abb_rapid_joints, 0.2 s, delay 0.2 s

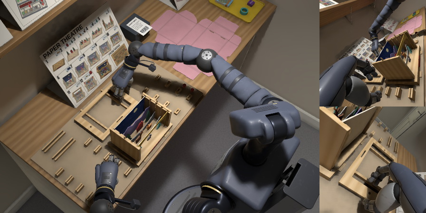R joints 87 17 -107 39 140 -67 -82, 664 -107 879, 0 0 -100, -1 100 0, 38, tips 15 20 125, 24 74 125, 6 73 125, -10 40 66, -21 39 60. L joints 122 97 -125 130 119 -33 -38, 418 242 1014, 26 -36 -90, -53 72 -44, 31, tips 15 -23 124, 24 -70 125, 6 -69 125, -10 -40 66, -21 -39 60. Torso joints 662. Base. Camera 83 539 2194, 27 -45 -85, -80 -60 7
T_ROB_R: MoveAbsJ [87.3,16.9,-107.2,39.4,140.1,-66.8,-81.7], vmax, fine, tool0;
T_ROB_R: g_MoveTo 38.3;
T_ROB_R: Set_thumb [15.1,20.1,124.6];
T_ROB_R: Set_index [23.8,73.8,125.3];
T_ROB_R: Set_middle [5.9,73.0,125.3];
T_ROB_R: Set_ring [-9.7,40.2,66.3];
T_ROB_R: Set_little [-21.5,39.0,59.8];
T_ROB_L: MoveAbsJ [122.4,96.9,-124.6,130.0,119.0,-33.2,-37.9], vmax, fine, tool0;
T_ROB_L: g_MoveTo 31.3;
T_ROB_L: Set_thumb [15.0,-23.4,124.2];
T_ROB_L: Set_index [24.0,-70.0,125.2];
T_ROB_L: Set_middle [6.4,-69.5,125.3];
T_ROB_L: Set_ring [-9.7,-39.9,65.8];
T_ROB_L: Set_little [-21.1,-38.8,59.7];
Set_torso [662.2];
Set_base [0.0,0.0,0.0];

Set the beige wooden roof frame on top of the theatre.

T_ROB_R: MoveAbsJ [84.2,15.8,-106.1,36.7,139.2,-66.2,-83.8], vmax, fine, tool0;
T_ROB_R: Set_thumb [15.2,20.2,124.6];
T_ROB_R: Set_index [23.8,73.3,125.4];
T_ROB_R: Set_middle [5.9,72.7,124.8];
T_ROB_R: Set_ring [-9.7,40.2,66.6];
T_ROB_R: Set_little [-20.5,39.1,59.7];
T_ROB_L: MoveAbsJ [122.4,96.9,-124.6,130.1,118.9,-33.2,-37.7], vmax, fine, tool0;
T_ROB_L: g_MoveTo 31.5;
T_ROB_L: Set_thumb [15.1,-23.3,124.2];
T_ROB_L: Set_index [23.9,-70.0,125.1];
T_ROB_L: Set_middle [6.4,-69.7,125.0];
T_ROB_L: Set_ring [-9.7,-39.9,65.7];
T_ROB_L: Set_little [-20.9,-38.8,59.8];
Set_base [0.1,0.0,0.0];
